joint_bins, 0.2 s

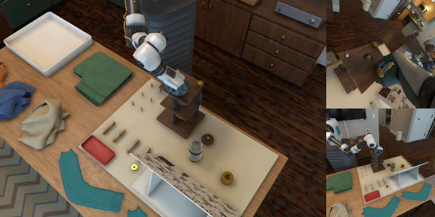R joints 50 21 79 46 -103 -40, 592 -303 287, 0 -1 -100, 67 74 -1, 25, tips 15 27 124, 24 66 125, 6 67 125, -10 40 66, -22 39 60. Torso joints 417. Base. Camera 1193 -683 1199, -50 27 -83, 51 86 -3

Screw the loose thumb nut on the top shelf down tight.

146 126 96 138 112 79 57 128 125 128 128 126 128 128 126 128 128 128 128 128 128 128 128 128 128 128
